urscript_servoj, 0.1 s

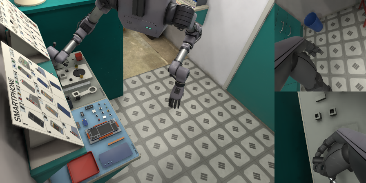R joints -14 41 87 7 -95 -99, 226 -676 909, -11 -94 -33, -41 35 -84, 5, tips 15 32 124, 22 60 125, 5 45 62, -12 43 56, -28 41 51. L joints -57 7 126 0 -51 0, 82 305 826, -33 10 -94, -94 8 34, 96, tips 15 12 123, 26 -105 124, 5 -106 125, -16 -106 122, -40 -102 103. Torso joints 569. Base. Camera 1025 418 1857, -63 -27 -73, -44 90 5
servoj([-0.2418, 0.7072, 1.5185, 0.1296, -1.6583, -1.7238]) # right
rq_move(241) # right
set_thumb([0.015, 0.032, 0.124]) # right
set_index([0.022, 0.060, 0.125]) # right
set_middle([0.005, 0.045, 0.062]) # right
set_ring([-0.012, 0.043, 0.056]) # right
set_little([-0.028, 0.041, 0.051]) # right
servoj([-1.0024, 0.1226, 2.1998, -0.0047, -0.8963, -0.0002]) # left
rq_move(0) # left
set_thumb([0.015, 0.012, 0.123]) # left
set_index([0.026, -0.105, 0.124]) # left
set_middle([0.005, -0.106, 0.125]) # left
set_ring([-0.016, -0.106, 0.122]) # left
set_little([-0.040, -0.102, 0.103]) # left
set_torso([0.569])
set_base([0.000, 0.000, 0.0000])

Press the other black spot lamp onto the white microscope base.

servoj([-0.2390, 0.7275, 1.5120, 0.2278, -1.7246, -1.8451]) # right
rq_move(255) # right
set_thumb([0.020, 0.059, 0.114]) # right
set_index([0.020, 0.034, 0.113]) # right
servoj([-1.0025, 0.1216, 2.1998, -0.0051, -0.8964, -0.0010]) # left
